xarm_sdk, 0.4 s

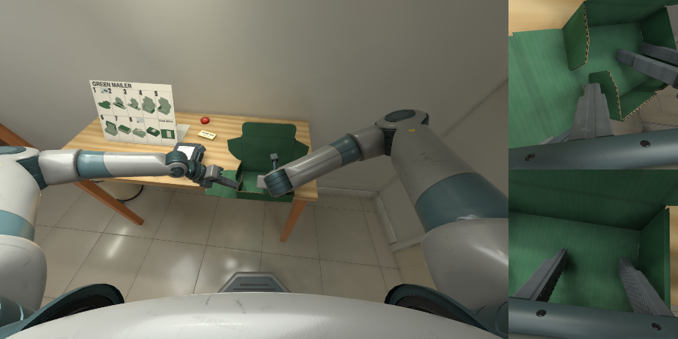R 543 -81 839, 54 -5 -84, -8 -100 0, 79. L 517 79 859, 14 -68 -72, -24 -73 64, 0. Base. Head 0 52. Camera 128 1 1472, 61 0 -79, 0 -100 0
right.set_servo_cartesian([542.7, -80.9, 839.2, 180.0, -32.8, -4.8])
right.set_gripper_position(527)
left.set_servo_cartesian([517.4, 78.9, 859.1, 138.2, -15.1, -4.8])
left.set_gripper_position(0)
base.move(0.0, 0.0, 0.0)
head.move(0.1, 52.0)

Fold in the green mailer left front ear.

right.set_servo_cartesian([542.7, -81.1, 829.7, 179.9, -32.0, -4.7])
right.set_gripper_position(529)
left.set_servo_cartesian([516.8, 68.1, 858.9, 138.1, -15.2, -4.7])
base.move(0.1, 0.0, 0.0)
head.move(0.0, 52.0)
